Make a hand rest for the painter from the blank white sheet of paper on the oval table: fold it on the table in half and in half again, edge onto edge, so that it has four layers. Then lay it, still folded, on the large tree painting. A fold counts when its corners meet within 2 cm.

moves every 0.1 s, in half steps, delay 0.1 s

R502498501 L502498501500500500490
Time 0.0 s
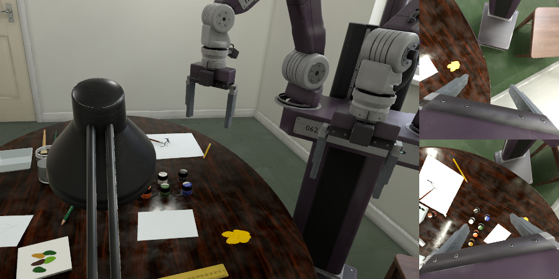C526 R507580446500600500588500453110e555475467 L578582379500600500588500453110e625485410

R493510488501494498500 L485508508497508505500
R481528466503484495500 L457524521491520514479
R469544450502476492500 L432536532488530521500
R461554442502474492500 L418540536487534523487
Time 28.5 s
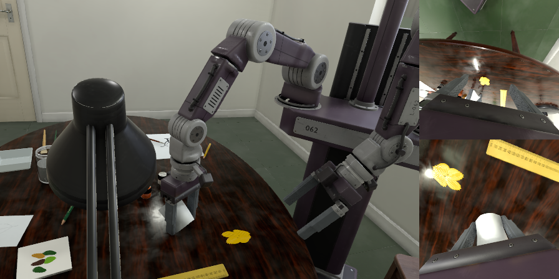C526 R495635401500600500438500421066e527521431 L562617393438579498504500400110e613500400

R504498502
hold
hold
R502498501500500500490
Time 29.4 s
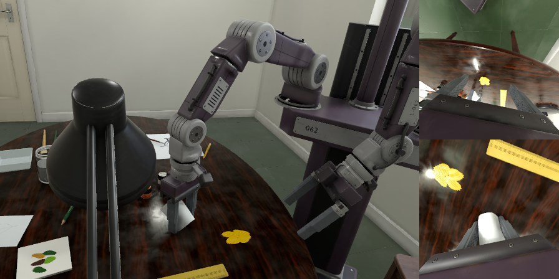C526 R495636402501600500438500421042e527521431 L562617393438579498504500400110e613500400

R502496501499500502490
hold
hold
hold
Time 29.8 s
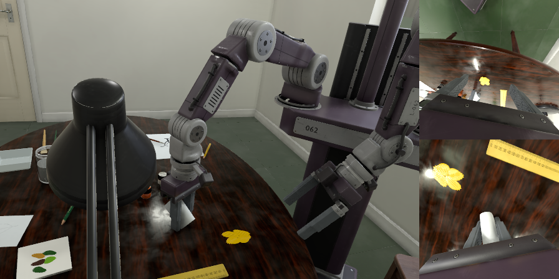C526 R495635402500600500438500421032e527520431 L562617393438579498504500400110e613500400

R503498499500500500490
R503498499500500500490
R502498501500500500490
R502498501500500500490
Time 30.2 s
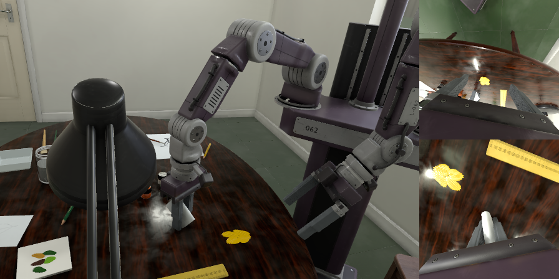C526 R495635401500600500439500421012e527521431 L562617393438579498504500400110e613500400

R502498501500500500494
R504498502500500500494
hold
R502498501
hold
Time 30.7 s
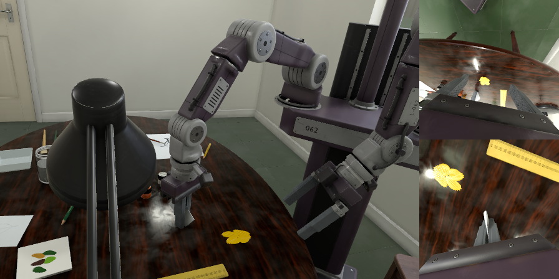C526 R495636401500600500438500421003e527521431 L562617393438579498504500400110e613500400

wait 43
R502498501500500500540
R502498501500500500540
R502498501500500500540
R502496501500500500538
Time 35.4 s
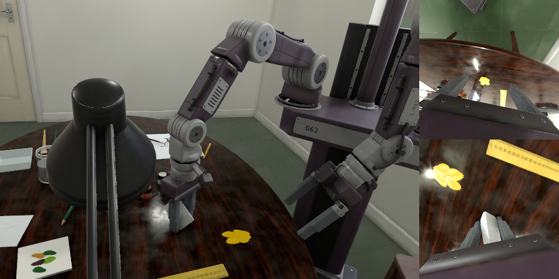C526 R495636401501600500438500421043e527521431 L562617393438579498504500400110e613500400

hold
hold
hold
hold
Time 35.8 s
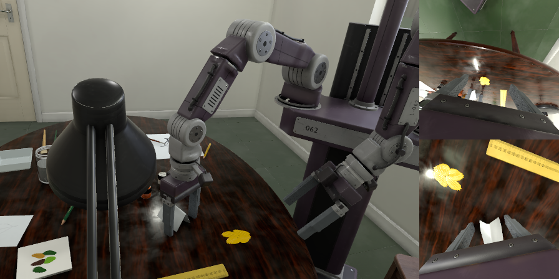C526 R495635402501600500438500421080e527521431 L562617393438579498504500400110e613500400

R501490503
R495476506
R488468512
R480472519
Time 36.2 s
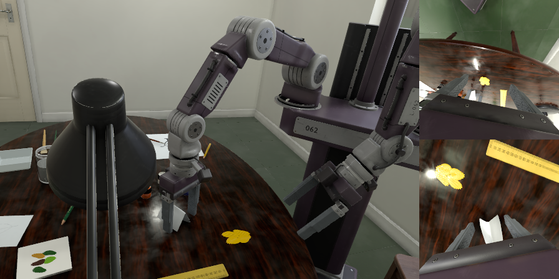C526 R493632403501600500439500421080e527518432 L562617393438579498504500400110e613500400

R482480518
R491490509
hold
hold
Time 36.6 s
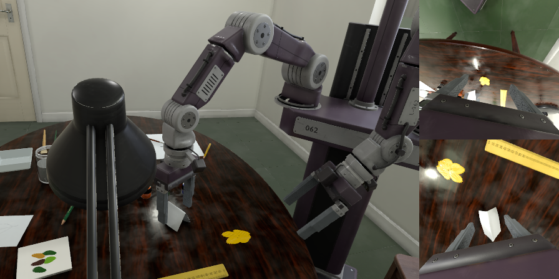C526 R490629405501600500439500421080e526517434 L562617393438579498504500400110e613500400

hold
R502496501502500501464
R502494501502500501460
R503492499499500502460
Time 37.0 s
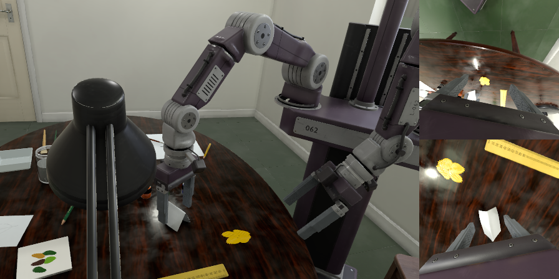C526 R490629405500600501438501421047e526517434 L562617393438579498504500400110e613500400

R503492499499500502460
R504494502500500500462
hold
R502496501
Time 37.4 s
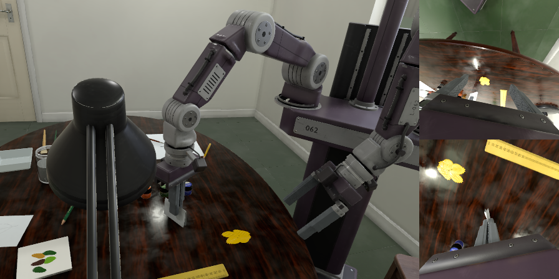C526 R490628405500600500438500421002e526516434 L562617393438579498504500400110e613500400

hold
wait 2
R502490501510478507500
R502484501522456515500
R502484501531444519500
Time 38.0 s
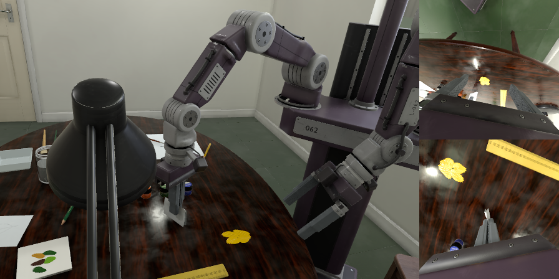C526 R490627405497600505448503415002e529515432 L562617393438579498504500400110e613500400

R501490503535440519500
R500496504540436515500
R498498504546434511500
R498500504551436509500
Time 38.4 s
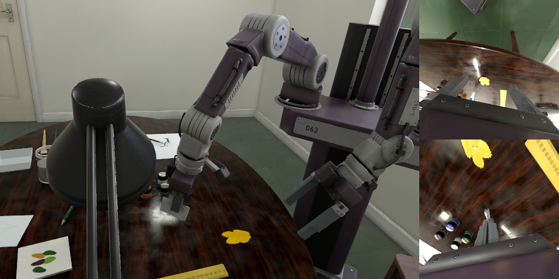C526 R490626405479594526489524403002e536519423 L562617393438579498504500400110e613500400

R501500503553438505500
R501500503555442502500
R501502503554448499500
R501504503550456497500
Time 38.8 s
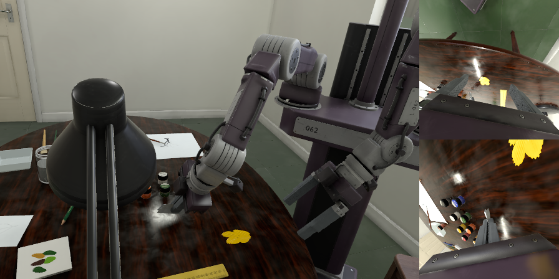C526 R490626406460579546528558424002e542532415 L562617393438579498504500400110e613500400

R501504503545462495500
R506506496529478496500
R513512491
R515516487
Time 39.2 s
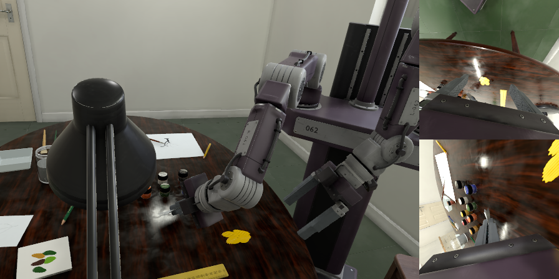C526 R490628405451567556545574450002e546544412 L562617393438579498504500400110e613500400

R515516487
R512514488
R511510492499498502518
R506502496
